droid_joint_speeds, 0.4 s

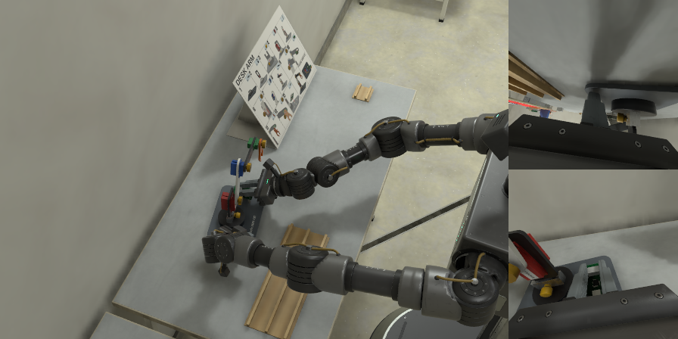R joints 61 7 -81 62 3 -45 -106, 784 -3 57, 90 18 -40, 20 -98 0, 21. L joints 81 10 -128 28 -17 68 55, 693 128 25, -10 -72 -69, 99 -15 2, 0. Torso joints 691. Base. Camera 179 1030 1657, 29 -55 -78, -90 -43 -3

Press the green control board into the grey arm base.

[0.00, 0.00, 0.00, -0.02, 0.01, 0.02, 0.00, 1.00, 0.00, 0.00, 0.00, 0.00, 0.00, 0.00, 0.00, 0.99, 0.000, 0.000, 0.000, 0.000]
